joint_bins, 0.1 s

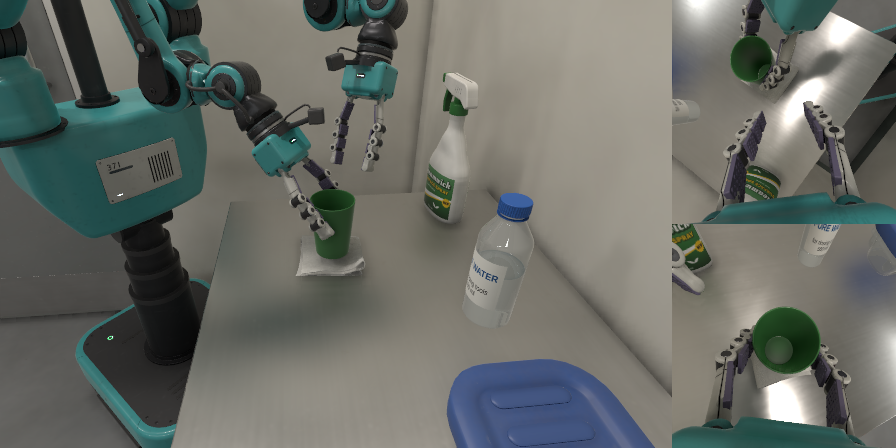R joints -27 45 161 -9 51 14, 595 74 83, 62 17 -77, 28 -96 1, 68. L joints 11 35 140 24 90 -103, 556 178 142, 7 -40 -91, -100 2 -8, 59. Torso joints 213. Camera 954 -359 429, -53 65 -54, 78 63 0

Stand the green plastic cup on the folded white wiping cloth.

128 130 130 128 128 128 143 128 128 128 128 128 128 129 128
